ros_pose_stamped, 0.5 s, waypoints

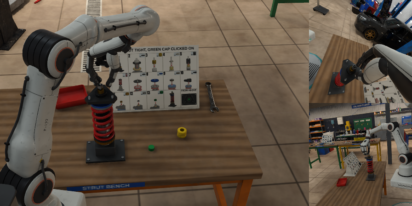R 550 -91 1047, -6 5 -100, 18 98 4, 22, tips 21 45 177, 34 88 178, 9 88 178, -14 57 94, -30 56 85. Base. Camera -550 -407 1861, 77 9 -63, 13 -99 2
pose: {position: {x: 0.5504, y: -0.0914, z: 1.0474}, orientation: {x: -0.092, y: -0.995, z: -0.024, w: 0.035}}
gripper: {position: 0.0217}
thumb: {thumb_x: 0.0212, thumb_y: 0.0448, thumb_z: 0.1766}
index: {index_x: 0.0336, index_y: 0.0877, index_z: 0.1778}
middle: {middle_x: 0.0088, middle_y: 0.0879, middle_z: 0.1778}
ring: {ring_x: -0.0138, ring_y: 0.0572, ring_z: 0.0939}
little: {little_x: -0.0301, little_y: 0.0555, little_z: 0.0849}
base: {forward: 0.0000, left: 0.0000, turn_left: 0.000}

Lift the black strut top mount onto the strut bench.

pose: {position: {x: 0.5464, y: -0.0939, z: 1.0485}, orientation: {x: -0.096, y: -0.995, z: -0.023, w: 0.025}}
gripper: {position: 0.0287}
thumb: {thumb_x: 0.0218, thumb_y: 0.0392, thumb_z: 0.1765}
index: {index_x: 0.0336, index_y: 0.0938, index_z: 0.1778}
middle: {middle_x: 0.0088, middle_y: 0.0939, middle_z: 0.1778}
ring: {ring_x: -0.0140, ring_y: 0.0576, ring_z: 0.0939}
little: {little_x: -0.0296, little_y: 0.0555, little_z: 0.0848}
base: {forward: -0.0001, left: 0.0001, turn_left: 0.000}
